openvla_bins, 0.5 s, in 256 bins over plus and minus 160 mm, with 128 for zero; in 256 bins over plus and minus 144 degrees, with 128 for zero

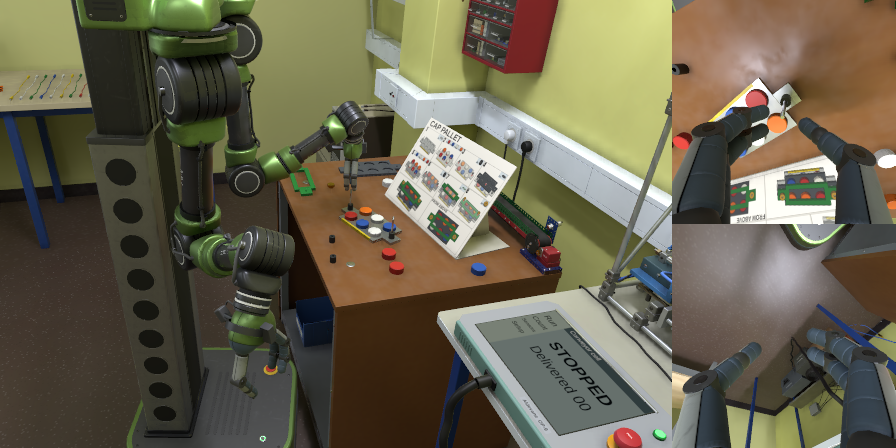R -127 270 936, 12 86 50, 54 -48 69, 50, tips 0 -34 146, 12 33 146, -12 33 146. L 49 -129 1660, -2 90 43, 14 -42 90, 32, tips 0 25 145, 12 -24 147, -12 -24 146. Base. Camera 826, 4 -86 -50

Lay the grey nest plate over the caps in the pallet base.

128 128 128 128 128 128 101 128 128 128 128 128 128 128 128 128 131 118 135 128 127 128 77 128 132 128 128 125 128 128 125 128 128 128 128
